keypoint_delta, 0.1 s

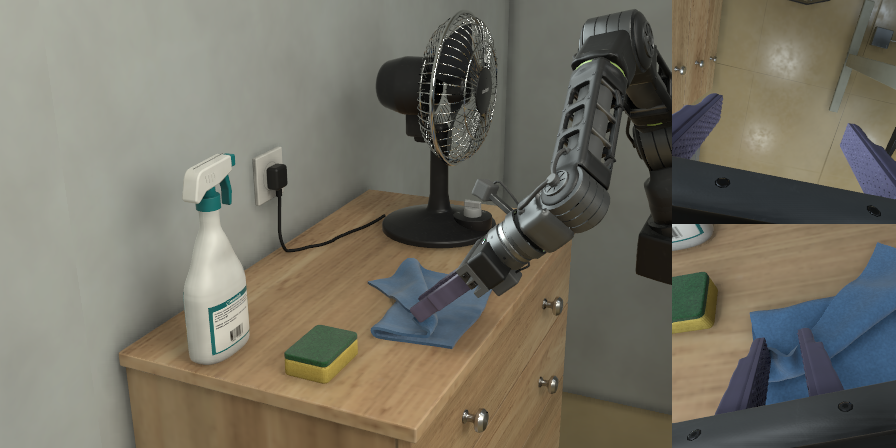R 109 539 1135, -68 67 29, 38 0 92, 28. L 524 443 1017, 0 100 0, 88 0 -47, 110. Camera 584, -1 34 94, 100 3 0

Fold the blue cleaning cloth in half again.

R502492499498501495501500504 L500500500500500500500500500
